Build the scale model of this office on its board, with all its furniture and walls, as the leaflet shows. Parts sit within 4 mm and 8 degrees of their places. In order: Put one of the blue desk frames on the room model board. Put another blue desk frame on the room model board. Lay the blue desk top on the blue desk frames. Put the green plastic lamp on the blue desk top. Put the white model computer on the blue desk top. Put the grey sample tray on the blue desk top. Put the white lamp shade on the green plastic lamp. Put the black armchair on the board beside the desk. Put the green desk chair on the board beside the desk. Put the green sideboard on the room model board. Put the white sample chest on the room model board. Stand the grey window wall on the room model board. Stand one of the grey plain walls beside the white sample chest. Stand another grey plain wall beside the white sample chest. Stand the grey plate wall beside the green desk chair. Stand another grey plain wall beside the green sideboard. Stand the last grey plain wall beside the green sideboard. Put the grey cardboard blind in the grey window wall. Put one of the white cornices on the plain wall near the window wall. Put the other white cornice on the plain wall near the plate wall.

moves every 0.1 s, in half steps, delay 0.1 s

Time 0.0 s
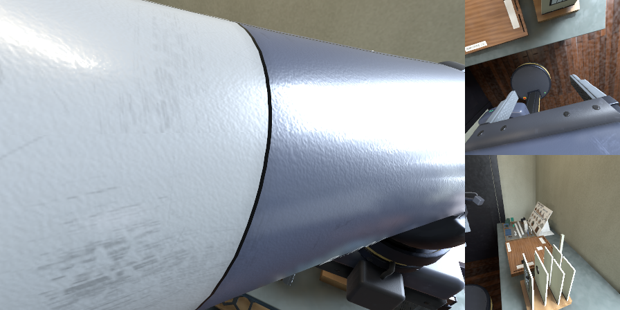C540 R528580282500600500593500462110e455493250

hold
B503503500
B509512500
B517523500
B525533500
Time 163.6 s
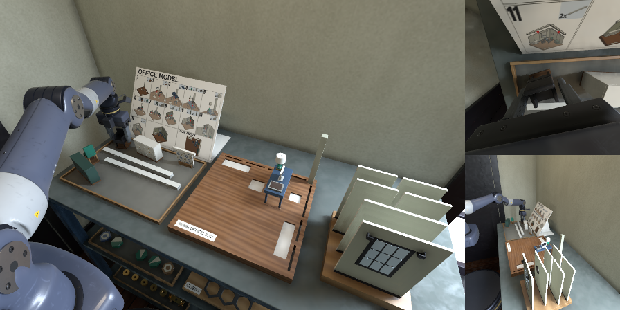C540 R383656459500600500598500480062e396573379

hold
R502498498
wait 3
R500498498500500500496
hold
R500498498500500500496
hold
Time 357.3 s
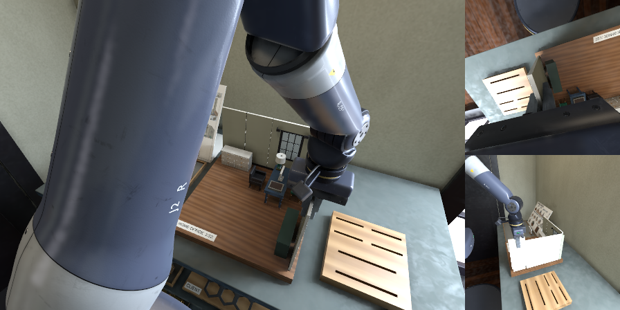C540 R538612335500600500409500541005e496490298

hold
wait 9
R498500500
R498502500
R500504500
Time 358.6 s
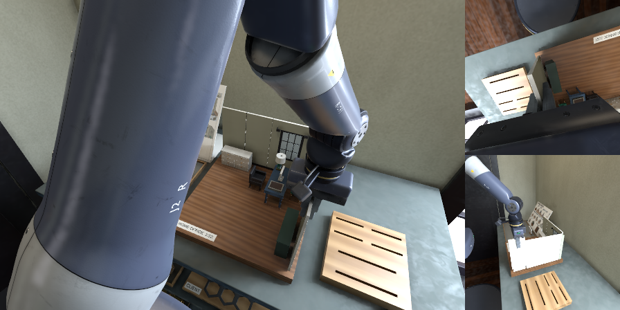C540 R538612335500600500409500541005e496490299

R500506498
R498506498
R498504498
R500504498
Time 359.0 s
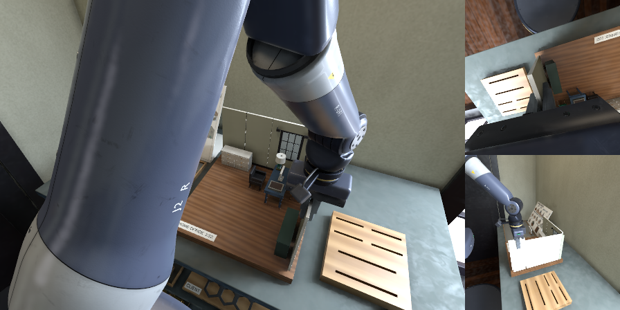C540 R538614335500600500409500541005e496490299

R500504500
hold
hold
hold
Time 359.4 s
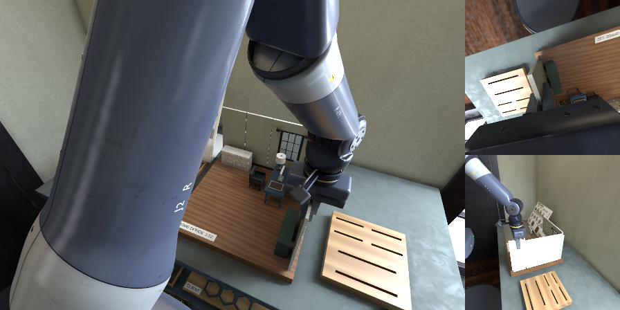C540 R538614335500600500409500541005e497491300

R500504498
R500508498
R500508498
R500506498
R498508498
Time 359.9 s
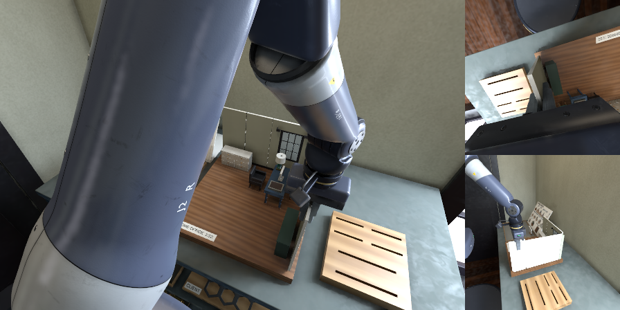C540 R538616335500600500409500541005e498491300

R498508498
R498508498
R500506498
R500504498
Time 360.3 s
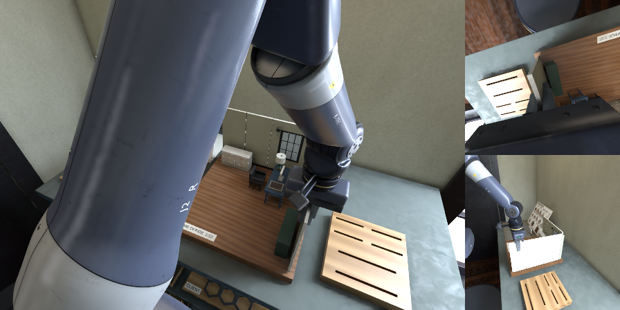C540 R538618335500600500409500541005e499492301

R500502498
hold
hold
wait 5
R500500498500500500521
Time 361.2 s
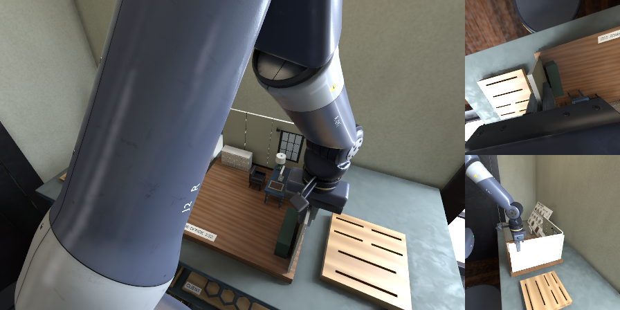C540 R538618335500600500409500541005e499492301

hold
hold
hold
hold
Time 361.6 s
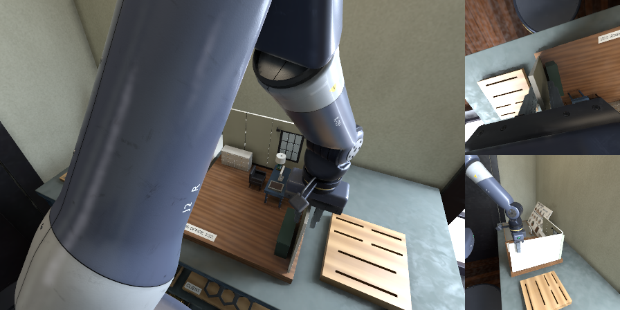C540 R538618335500600500409500541026e499492301

hold
R500482500
R500464500
R498446500
R494432500
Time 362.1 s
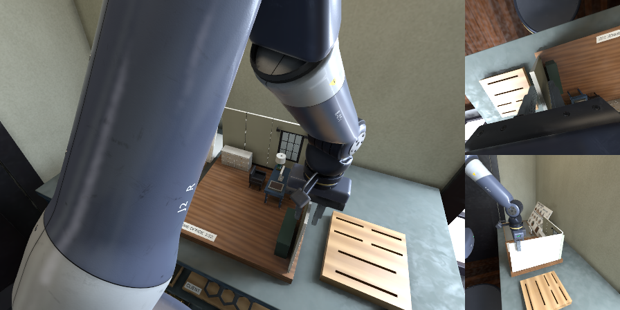C540 R538611335500600500409500541026e495489298

R492426503500494500500
R489432509500486500500
R483458519500478500500
R474484526498470500500
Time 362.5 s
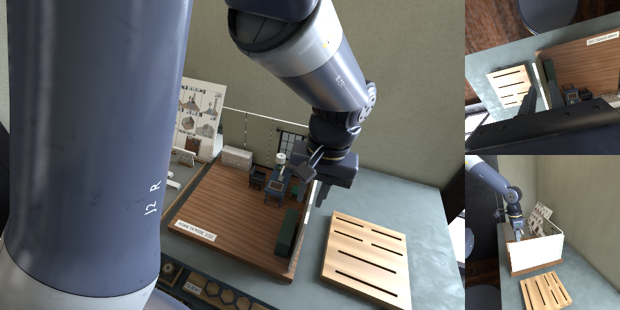C540 R536598337500600501406500534026e488485293

R470498532498468502500
R470500532500468502540
R474502528502468500540
R474500528502466500540
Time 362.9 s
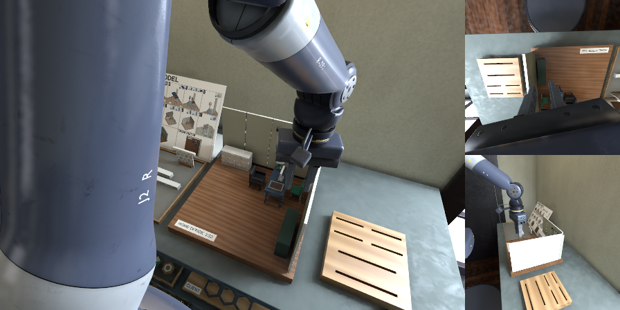C540 R530598343500600500401500510035e485485296

R472500528500466500540
R470500530500468500540
R470500530500468500540
R470500530500468500540
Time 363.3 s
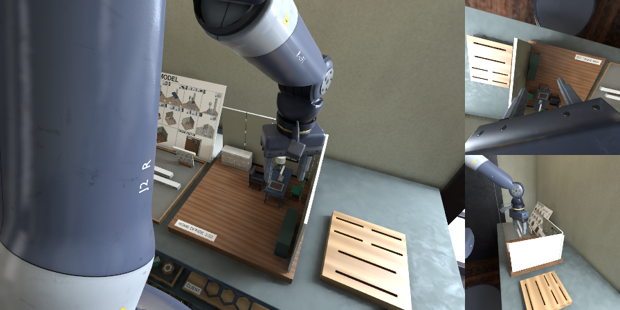C540 R524598350500600500401500485071e483485299

R470500530500468500534
R470498528502466500500
R472500528502466502500
R474502528500468502500
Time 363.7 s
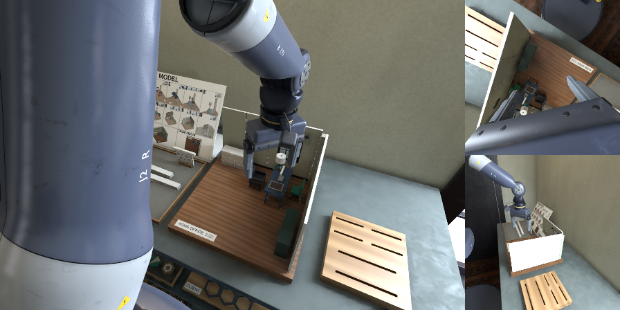C540 R517598357500600500408500460107e481486302

R472504530500468500500
R470502530500468500500
R472500530500468500500
R474500530502468500500
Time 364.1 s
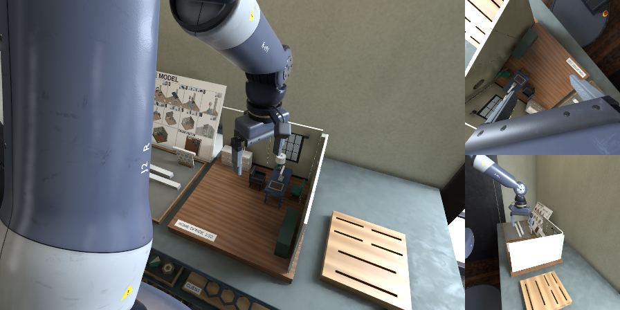C540 R510599365500600499423500436110e479487306

R474500528502468500500
R474498530500466500500
R472498530500466500500
R472502526500470500500
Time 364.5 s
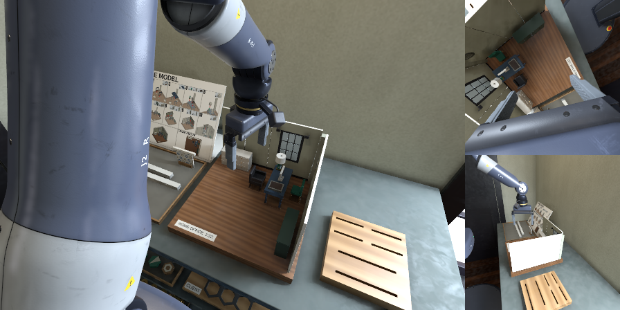C540 R505599371500600500440500420110e477489310

R483502515500482500500
hold
hold
hold
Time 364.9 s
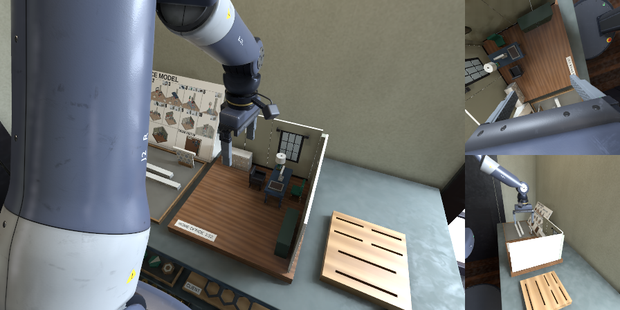C540 R502599374501600500449500414110e477489312

hold
R489500511502486500500
R476502524500472500500
R468506532500468500500
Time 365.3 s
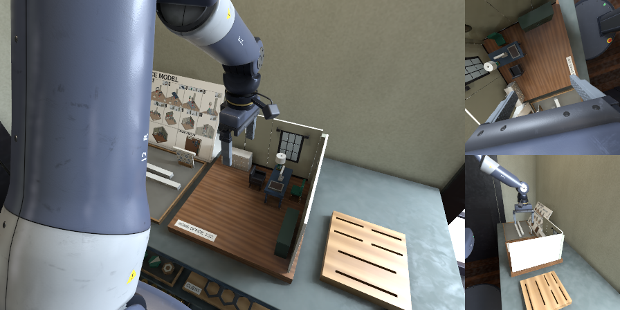C540 R500599376500600500455500410110e476490313

R467512536500468500500
R467514538500466500500
R467514538500466502500
R467514536500468502500
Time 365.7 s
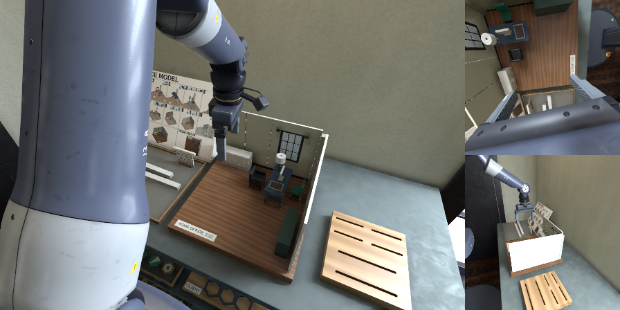C540 R492602385500600500483500402110e474494320

R467516536502468500500
R465516536502466500500
R465516534500468500500
R465516534500468500500
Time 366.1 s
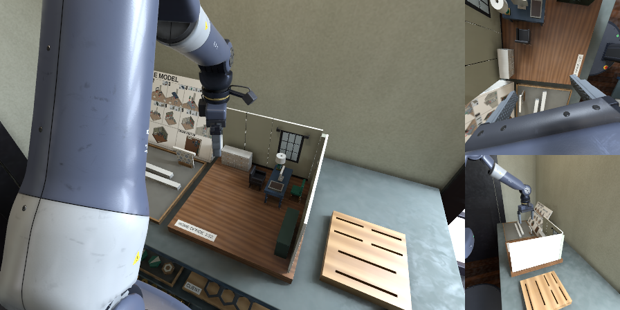C540 R485606394500600500508500400110e471498326

R465514536502468500500
R467516534502468500500
R470518532500468500500
R470518532500468500500
